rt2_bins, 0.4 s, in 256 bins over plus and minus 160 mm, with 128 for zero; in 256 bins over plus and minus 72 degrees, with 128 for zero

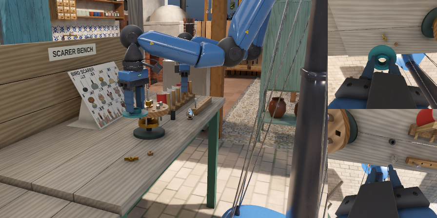R 431 -96 170, 0 1 -100, 14 -99 -1, 35. L 530 370 206, 0 0 -100, -42 -91 0, 40. Base. Camera 241 1270 464, 20 -94 -27, -98 -20 -2

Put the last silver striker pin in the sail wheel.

0 111 58 118 128 129 107 161 128 128 128 128 128 128 175 128 128 128
